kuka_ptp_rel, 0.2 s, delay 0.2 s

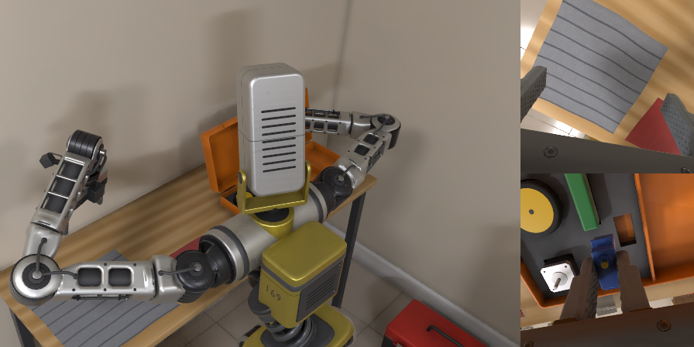R joints 118 82 -114 125 95 -90 42, 334 -336 112, 0 0 -100, 1 -100 0, 19. L joints 119 65 -83 116 -75 111 -107, 369 286 288, 19 7 -98, 34 -94 0, 110. Torso joints 324. Base. Camera -605 719 1208, 55 -57 -61, -69 -72 6

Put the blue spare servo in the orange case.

R: PTP_REL {A1 -1.24, A2 0.98, A3 -0.65, A4 -0.58, A5 -1.24, A6 1.25, A7 -1.84}
R: GRIP(13.2)
